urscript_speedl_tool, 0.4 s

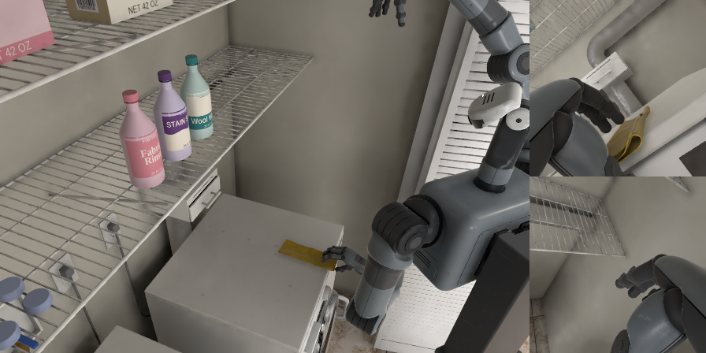R 350 264 1144, 0 100 0, -38 0 92, 96, tips 17 -13 122, 29 106 124, 6 107 125, -18 107 121. L 262 1100 985, -68 67 30, 61 75 -26, 62, tips 17 -8 124, 27 -85 125, 6 -87 125, -16 -86 121. Camera 1955, 0 58 81, 100 -1 0

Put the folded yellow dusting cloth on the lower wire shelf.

speedl(in_tool([0.000, 0.000, 0.000, 0.00, 0.00, 0.00]), a=5) # right
rq_move(0) # right
set_thumb([0.000, 0.000, 0.000]) # right
set_index([0.000, 0.000, 0.000]) # right
set_middle([0.000, 0.000, 0.000]) # right
set_ring([0.000, 0.000, 0.000]) # right
speedl(in_tool([0.001, -0.024, 0.014, 0.01, 0.00, 0.00]), a=5) # left
rq_move(106) # left
set_thumb([0.000, -0.013, 0.000]) # left
set_index([-0.001, 0.008, 0.000]) # left
set_middle([0.000, 0.007, 0.000]) # left
set_ring([0.003, 0.015, 0.000]) # left
